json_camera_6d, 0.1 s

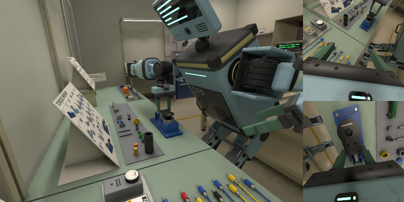R 65 42 799, 5 96 28, -94 14 -31, 48. L 263 52 382, -53 41 74, 72 -23 65, 110. Base. Camera 368, -6 -96 -28
{"right": {"position": [0.065, 0.042, 0.799], "rotation": [0.336, 0.251, -0.908, -0.940, 0.145, -0.308], "gripper": 0.048}, "left": {"position": [0.263, 0.052, 0.382], "rotation": [-0.441, -0.880, 0.174, 0.721, -0.232, 0.653], "gripper": 0.110}, "base": [0.000, 0.000, 0.000]}

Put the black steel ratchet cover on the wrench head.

{"right": {"position": [0.065, 0.044, 0.800], "rotation": [0.336, 0.250, -0.908, -0.940, 0.145, -0.308], "gripper": 0.038}, "left": {"position": [0.263, 0.052, 0.382], "rotation": [-0.441, -0.881, 0.174, 0.721, -0.232, 0.653], "gripper": 0.110}, "base": [0.000, 0.000, 0.000]}
